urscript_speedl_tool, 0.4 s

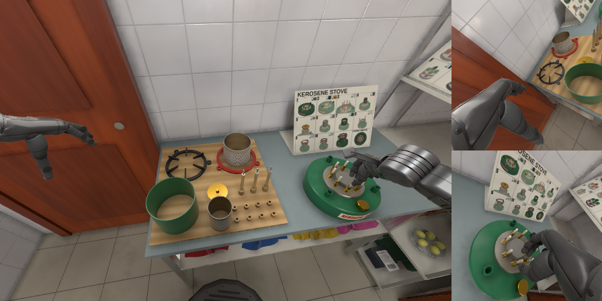R 431 477 343, 4 100 2, 47 -4 88, 21, tips 15 29 124, 23 65 125, 6 65 125, -10 40 66, -22 39 59. L -385 318 295, 0 100 1, -34 1 -94, 96, tips 15 12 123, 21 -106 124, 4 -106 125, -13 -107 122, -28 -104 102. Base. Head 5 45. Camera 632, 0 71 71, 100 0 0

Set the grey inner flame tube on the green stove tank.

speedl(in_tool([0.162, -0.104, -0.025, 0.01, 0.03, -0.48]), a=5) # right
rq_move(62) # right
set_thumb([0.000, -0.056, 0.000]) # right
set_index([0.000, 0.058, 0.000]) # right
set_middle([0.000, 0.055, 0.000]) # right
set_ring([0.000, 0.000, 0.000]) # right
set_little([0.000, 0.000, 0.000]) # right
speedl(in_tool([0.000, 0.000, 0.000, 0.00, 0.00, 0.00]), a=5) # left
rq_move(0) # left
set_thumb([0.000, 0.000, 0.000]) # left
set_index([0.000, 0.000, 0.000]) # left
set_middle([0.000, 0.000, 0.000]) # left
set_ring([0.000, 0.000, 0.000]) # left
set_little([0.000, 0.000, 0.000]) # left
set_base([0.000, 0.000, 0.000])
set_head([0.00, 0.00])
